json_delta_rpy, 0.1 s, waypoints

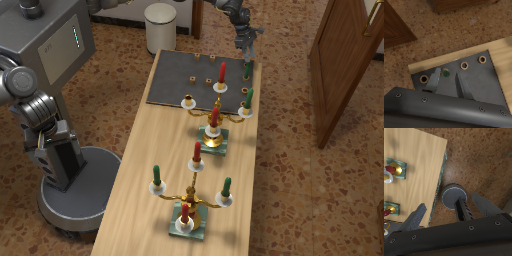R 360 -359 1240, 0 0 -100, -72 -70 0, 110. L 675 599 976, 41 -10 -91, -24 -97 0, 36. Base. Camera 950 -783 2200, -23 57 -79, 91 41 4

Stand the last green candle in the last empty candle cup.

{"right": {"position": {"x": 0.7, "y": 0.6, "z": 0.3}, "rotation": {"roll": 0.0, "pitch": 0.0, "yaw": 0.2}}, "left": {"position": {"x": 1.1, "y": 0.3, "z": -33.2}}}
